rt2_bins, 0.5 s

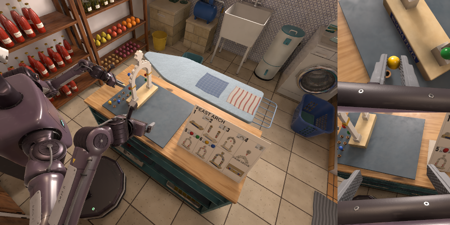R 412 -253 372, 58 41 -71, 57 -82 0, 110. L 543 245 97, 65 -22 -73, -20 -97 11, 21. Base. Camera 254 -610 968, 39 44 -81, 80 -60 6

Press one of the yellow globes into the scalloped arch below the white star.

0 128 128 128 128 128 128 0 146 124 175 57 111 138 255 128 128 128
